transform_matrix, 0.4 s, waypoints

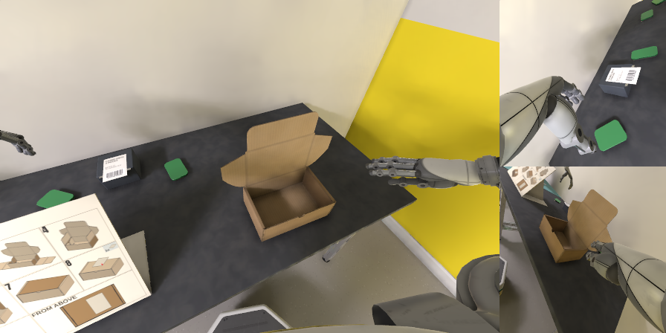R 368 -477 1002, 11 13 -98, 63 76 18, 39, tips 30 105 101, 29 155 105, 5 166 110, -19 156 105. L 600 592 1049, -1 0 -100, -93 37 0, 87, tips 10 1 134, 25 -102 135, 7 -103 135, -11 -103 131. Base. Camera 131 -12 1453, 66 -10 -74, -15 -99 0
right matrix: -0.772 0.626 0.113 0.368 0.636 0.760 0.134 -0.477 -0.002 0.176 -0.984 1.002; gripper: 0.039; thumb: 0.030 0.105 0.101; index: 0.029 0.155 0.105; middle: 0.005 0.166 0.110; ring: -0.019 0.156 0.105
left matrix: -0.369 -0.929 -0.005 0.600 -0.929 0.369 -0.002 0.592 0.004 0.004 -1.000 1.049; gripper: 0.087; thumb: 0.010 0.001 0.134; index: 0.025 -0.102 0.135; middle: 0.007 -0.103 0.135; ring: -0.011 -0.103 0.131
base: 0.000 0.000 0.000

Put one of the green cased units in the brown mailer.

right matrix: -0.772 0.626 0.113 0.368 0.636 0.760 0.135 -0.477 -0.001 0.176 -0.984 1.002; thumb: 0.031 0.105 0.101; middle: 0.005 0.165 0.110
left matrix: -0.391 -0.920 0.005 0.601 -0.921 0.391 -0.002 0.595 -0.001 -0.006 -1.000 0.884; thumb: 0.010 0.000 0.133
